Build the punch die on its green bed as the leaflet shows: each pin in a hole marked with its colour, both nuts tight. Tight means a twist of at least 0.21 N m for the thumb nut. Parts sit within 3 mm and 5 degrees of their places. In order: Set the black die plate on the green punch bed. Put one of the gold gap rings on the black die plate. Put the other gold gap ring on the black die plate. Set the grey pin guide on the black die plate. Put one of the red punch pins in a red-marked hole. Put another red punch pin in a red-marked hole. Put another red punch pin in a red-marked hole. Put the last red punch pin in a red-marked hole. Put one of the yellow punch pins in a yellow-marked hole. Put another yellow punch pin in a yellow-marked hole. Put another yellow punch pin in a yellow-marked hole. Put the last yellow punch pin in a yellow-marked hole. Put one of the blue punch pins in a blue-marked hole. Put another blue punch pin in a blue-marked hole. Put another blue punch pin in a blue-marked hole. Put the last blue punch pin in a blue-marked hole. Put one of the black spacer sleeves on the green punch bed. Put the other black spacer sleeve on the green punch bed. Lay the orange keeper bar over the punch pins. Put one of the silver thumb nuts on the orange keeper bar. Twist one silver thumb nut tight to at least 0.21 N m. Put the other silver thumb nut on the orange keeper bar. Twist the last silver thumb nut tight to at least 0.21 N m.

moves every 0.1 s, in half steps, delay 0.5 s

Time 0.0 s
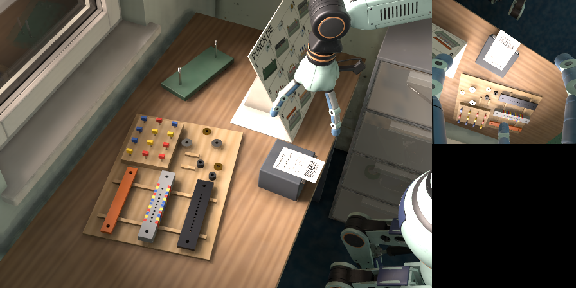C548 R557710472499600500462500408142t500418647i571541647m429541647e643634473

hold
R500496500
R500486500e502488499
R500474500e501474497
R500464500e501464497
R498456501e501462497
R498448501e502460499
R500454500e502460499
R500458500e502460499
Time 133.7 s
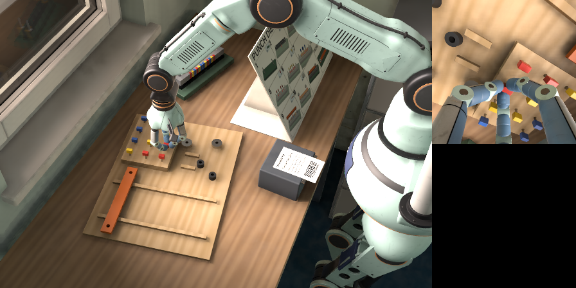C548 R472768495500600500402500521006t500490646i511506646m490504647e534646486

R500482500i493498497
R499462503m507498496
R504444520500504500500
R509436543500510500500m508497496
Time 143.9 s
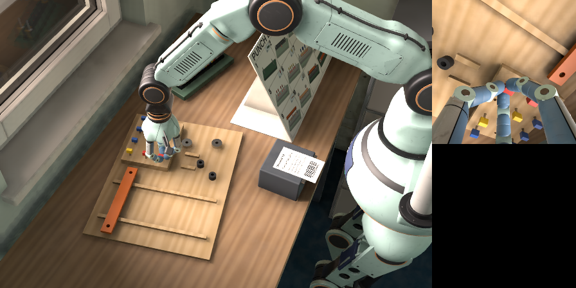C548 R469768485499600500402499521004t500492646i511505646m491504646e533646480

R525460600500512500500
R529472614502516499500
R531478617502516499500
R530484618500516500500
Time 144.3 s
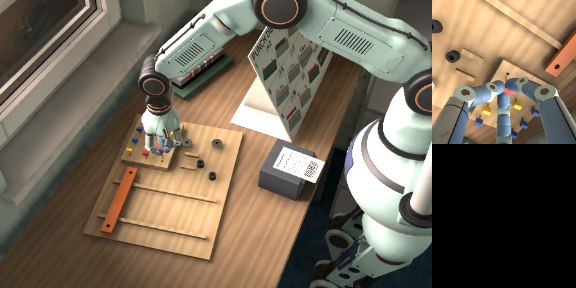C548 R470763486499600500402499522004t500493646i511505646m491505646e534642481

R531486620500518500500t500502499i492498496m509498496
R531490622502520499500
R531492620502520499500
R531496622500520500500
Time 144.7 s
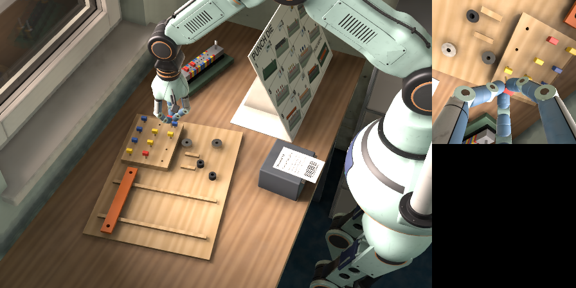C548 R475753509500600500405500532004t500493646i511505646m491505646e540636491

R530500618500518500500
R531502620502518499500m509499496
R530504618502516499500
R528506612503514501500i491499496
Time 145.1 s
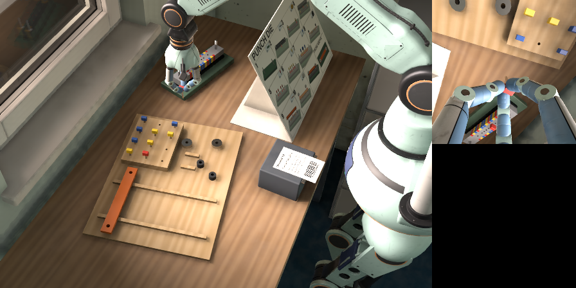C548 R482750536500600500411500545004t500492646i511506646m491505646e545636504

R525510598501512502500
R519514578500508500500t500502500
R513520554502506499500i491498496
R507516530
